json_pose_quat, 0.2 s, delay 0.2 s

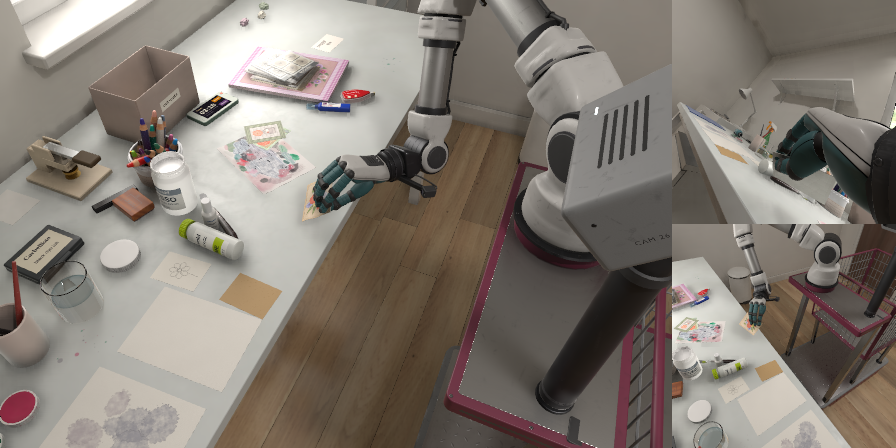R 679 -33 69, 50 66 -56, 34 44 83, 0, tips 15 40 124, 22 51 125, 4 50 125, -13 47 122. Camera 379 582 764, 28 -62 -74, -91 -41 0
{"arm": {"position": [0.679, -0.033, 0.069], "rotation": [0.149, 0.284, 0.836, 0.445], "gripper": 0.000, "thumb": [0.015, 0.040, 0.124], "index": [0.022, 0.051, 0.125], "middle": [0.004, 0.050, 0.125], "ring": [-0.013, 0.047, 0.122]}}

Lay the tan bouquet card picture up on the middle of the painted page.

{"arm": {"position": [0.703, -0.043, 0.071], "rotation": [0.154, 0.303, 0.834, 0.434], "thumb": [0.015, 0.046, 0.123], "index": [0.021, 0.047, 0.124], "middle": [0.004, 0.049, 0.124], "ring": [-0.013, 0.046, 0.121]}}
